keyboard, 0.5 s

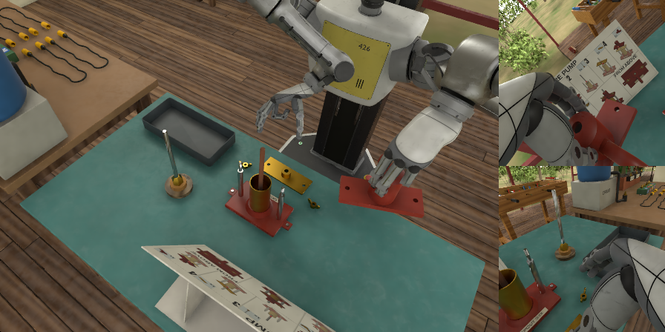R 93 720 685, -16 79 -59, -97 0 25, 96, tips 9 -5 134, 26 107 136, 7 108 136, -11 44 71. L 266 522 382, -1 100 0, 72 0 69, 43, tips 14 -21 134, 26 -79 136, 8 -80 136, -11 -47 60. Base. Camera 878, 1 79 61, 100 -1 0

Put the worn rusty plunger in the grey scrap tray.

R> a46 r73 s45 k2 q15 x38 thumb 3 17 0 index 0 -17 0 middle 0 -18 0 L> x15 thumb 1 0 0
